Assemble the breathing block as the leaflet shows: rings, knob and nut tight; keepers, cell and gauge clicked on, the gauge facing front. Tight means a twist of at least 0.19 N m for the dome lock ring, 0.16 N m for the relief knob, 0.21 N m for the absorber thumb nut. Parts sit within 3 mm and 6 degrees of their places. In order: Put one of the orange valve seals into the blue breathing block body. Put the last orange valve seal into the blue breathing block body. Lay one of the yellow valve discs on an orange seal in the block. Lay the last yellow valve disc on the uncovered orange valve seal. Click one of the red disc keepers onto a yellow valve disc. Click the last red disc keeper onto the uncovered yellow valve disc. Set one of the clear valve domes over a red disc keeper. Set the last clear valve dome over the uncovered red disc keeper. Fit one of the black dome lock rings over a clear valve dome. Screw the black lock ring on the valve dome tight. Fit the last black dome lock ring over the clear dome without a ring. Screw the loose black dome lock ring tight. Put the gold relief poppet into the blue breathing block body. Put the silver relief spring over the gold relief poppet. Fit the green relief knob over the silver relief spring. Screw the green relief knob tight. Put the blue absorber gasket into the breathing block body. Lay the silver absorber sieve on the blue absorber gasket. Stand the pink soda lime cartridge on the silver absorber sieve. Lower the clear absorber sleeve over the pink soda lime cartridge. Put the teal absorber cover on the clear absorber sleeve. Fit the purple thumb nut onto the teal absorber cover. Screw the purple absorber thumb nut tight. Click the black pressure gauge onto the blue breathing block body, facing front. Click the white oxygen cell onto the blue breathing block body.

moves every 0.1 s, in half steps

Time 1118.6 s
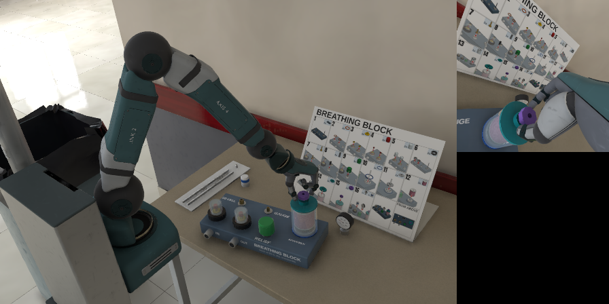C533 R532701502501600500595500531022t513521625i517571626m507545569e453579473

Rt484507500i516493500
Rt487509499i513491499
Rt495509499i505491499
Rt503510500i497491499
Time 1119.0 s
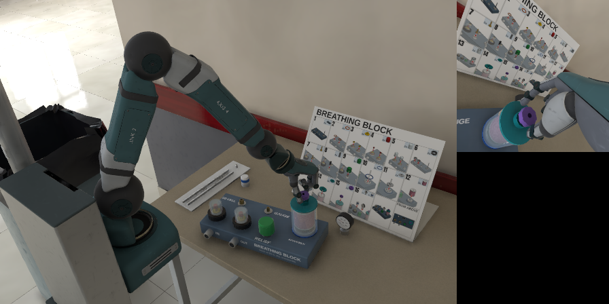C533 R532701502500600500595500531009t497529624i533562625m507545569e453579473

Rt508510500i494490498
Rt509506500i495493498
Ri495495498
Rt509505499
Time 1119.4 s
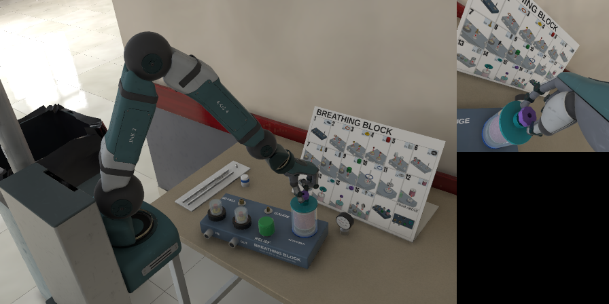C533 R532701502500600500595500531005t499532624i530559625m507545569e453579473

Rt510504499i494496498
Rt511505499i493496498
Rt512505499i492496498
Rt512506499i492495498
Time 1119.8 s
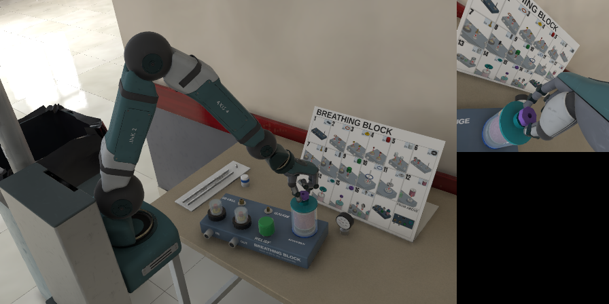C533 R532701502500600500595500531012t504527624i523564625m507545569e453579473

Rt512508498i494493498
Rt510509498i495492498
Rt505500500i496501500
Rt503497500i498504500
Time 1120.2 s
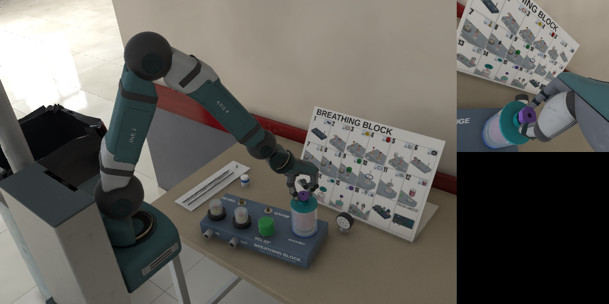C533 R532701502501600500595500531016t513525625i515566626m507545569e453579473

Rt502496499i500505499
Rt498497499i504503499
Rt490500500i510500500
Rt484505500i515495500
